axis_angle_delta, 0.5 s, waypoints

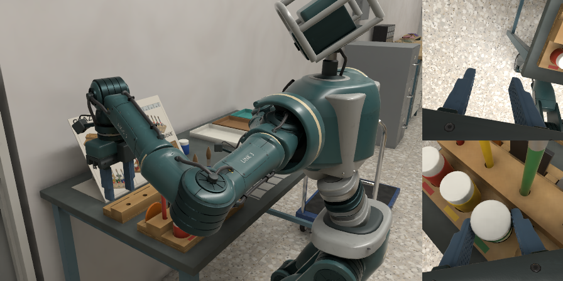R 294 137 69, 37 52 -77, 81 -58 0, 47. L 290 481 245, 0 0 -100, 1 -100 0, 44. Base. Camera -287 925 614, 56 -75 -35, -80 -60 -1

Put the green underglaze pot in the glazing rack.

right position: 0.0 0.0 -1.2; gripper: 4.2
base: 0.0 0.0 0.0
